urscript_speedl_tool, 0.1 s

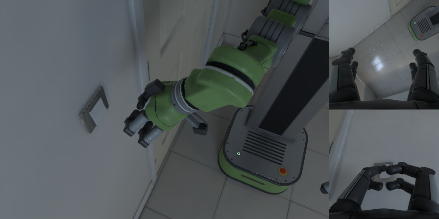R -60 498 290, -61 77 17, -37 -8 -93, 0, tips 0 0 147, 18 11 109, -18 11 108, -18 -11 108. L 311 410 135, -26 96 7, 83 19 52, 126, tips 18 74 147, 18 -74 147, -18 -74 147, -18 74 147. Camera 1716, 0 85 53, 100 0 0

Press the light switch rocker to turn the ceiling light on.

speedl(in_tool([-0.097, -0.008, 0.026, -0.07, -0.53, -0.32]), a=5) # right
rq_move(255) # right
set_thumb([0.000, 0.000, 0.000]) # right
set_index([0.000, 0.000, 0.000]) # right
set_middle([0.000, 0.000, 0.000]) # right
set_ring([0.000, 0.000, 0.000]) # right
speedl(in_tool([0.000, 0.000, 0.000, 0.00, 0.00, 0.00]), a=5) # left
rq_move(0) # left
set_thumb([0.000, 0.000, 0.000]) # left
set_index([0.000, 0.000, 0.000]) # left
set_middle([0.000, 0.000, 0.000]) # left
set_ring([0.000, 0.000, 0.000]) # left
